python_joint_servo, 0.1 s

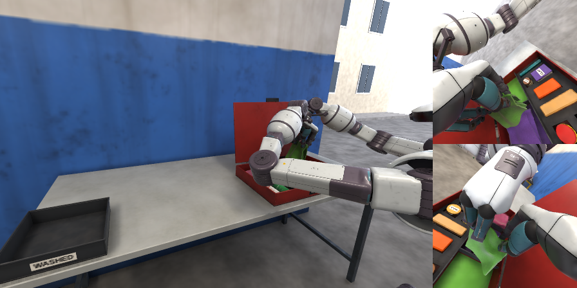R joints 121 27 -59 83 100 -84 -35, 801 8 1036, 7 2 -100, 0 100 2, 3, tips 23 39 155, 31 64 155, 5 61 155. L joints 117 35 -56 103 96 -80 -27, 719 9 1035, 18 -2 -98, 0 100 -2, 4, tips 20 -42 154, 31 -65 155, 6 -68 156. Torso joints 276. Base. Camera -118 974 1361, 87 -40 -28, -41 -91 2
right.servo_j([2.107, 0.477, -1.031, 1.456, 1.750, -1.466, -0.608])
right.gripper.move(0.003)
right.move_thumb(0.023, 0.039, 0.155)
right.move_index(0.031, 0.064, 0.155)
right.move_middle(0.005, 0.061, 0.155)
left.servo_j([2.050, 0.617, -0.986, 1.799, 1.679, -1.405, -0.468])
left.gripper.move(0.004)
left.move_thumb(0.020, -0.042, 0.154)
left.move_index(0.031, -0.065, 0.155)
left.move_middle(0.006, -0.068, 0.156)
torso.move(0.276)
base.move(0.000, 0.000, 0.000)

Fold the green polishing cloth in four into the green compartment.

right.servo_j([2.105, 0.498, -1.016, 1.441, 1.766, -1.492, -0.633])
right.gripper.move(0.000)
right.move_thumb(0.023, 0.066, 0.146)
right.move_index(0.029, 0.048, 0.148)
right.move_middle(0.006, 0.054, 0.151)
left.servo_j([2.063, 0.574, -0.995, 1.776, 1.659, -1.404, -0.450])
left.gripper.move(0.000)
left.move_thumb(0.023, -0.066, 0.146)
left.move_index(0.030, -0.052, 0.150)
left.move_middle(0.006, -0.059, 0.152)
